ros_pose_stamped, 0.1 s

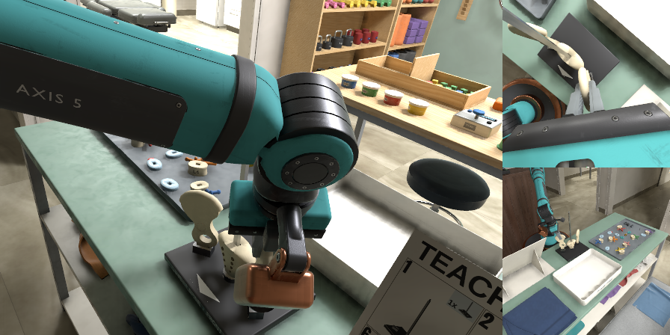R 608 -183 918, 19 28 -94, 83 -56 0, 11. Camera 337 -446 1268, 56 65 -52, 79 -60 10
pose: {position: {x: 0.6075, y: -0.1834, z: 0.9181}, orientation: {x: -0.871, y: -0.459, z: -0.151, w: 0.082}}
gripper: {position: 0.0114}

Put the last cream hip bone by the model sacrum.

pose: {position: {x: 0.6078, y: -0.1821, z: 0.9178}, orientation: {x: -0.871, y: -0.460, z: -0.151, w: 0.082}}
gripper: {position: 0.0002}
